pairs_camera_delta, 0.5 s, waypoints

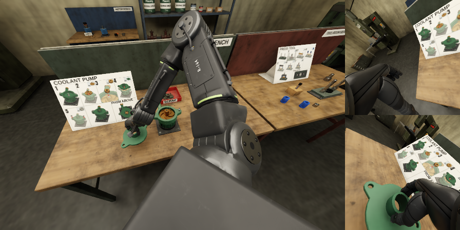R -196 83 592, -1 67 74, -83 -42 37, 40, tips 13 10 105, 21 63 105, 6 62 106, -8 36 47, -18 35 43. L -475 108 297, 0 67 74, 83 42 -38, 81, tips 13 10 103, 18 -89 104, 3 -90 105, -11 -90 102, -24 -88 86. Base. Head -56 48. Camera 598, 0 -67 -74

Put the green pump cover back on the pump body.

R: position x=+60 y=-87 z=-29 rotation rx=-1.1 ry=+14.2 rz=+16.6 grip=-15 thumb thumb_x=+4 thumb_y=+43 thumb_z=-16 index index_x=-3 index_y=-23 index_z=-7 middle middle_x=-1 middle_y=-22 middle_z=-9 ring ring_x=+0 ring_y=-1 ring_z=+0 little little_x=+0 little_y=+0 little_z=+0 | L: position x=+0 y=+1 z=-1 | base forward=+0 left=+0 turn_left=+0.0 | head pan=+0.1 tilt=+0.0
